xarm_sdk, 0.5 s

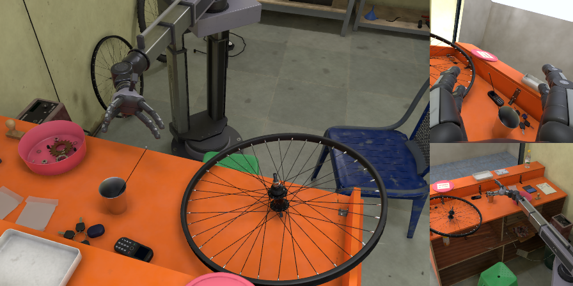R 804 -666 252, 97 -23 0, -21 -90 39, 126, tips 18 -74 146, 18 74 147, -18 74 147, -18 -74 146. Camera 1584 -861 957, -62 36 -70, 49 87 1
arm.set_servo_cartesian([803.6, -666.2, 251.7, 89.7, -67.0, 76.9])
arm.set_gripper_position(850)
arm.move_thumb(18.5, -74.2, 146.4)
arm.move_index(18.4, 73.9, 146.6)
arm.move_middle(-18.4, 73.9, 146.8)
arm.move_ring(-18.4, -73.8, 146.4)

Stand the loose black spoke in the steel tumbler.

arm.set_servo_cartesian([738.5, -650.8, 251.6, 90.4, -67.0, 76.2])
arm.set_gripper_position(847)
arm.move_thumb(18.5, -74.3, 146.3)
arm.move_index(18.4, 73.8, 146.7)
arm.move_middle(-18.4, 73.8, 146.9)
arm.move_ring(-18.4, -73.6, 146.6)
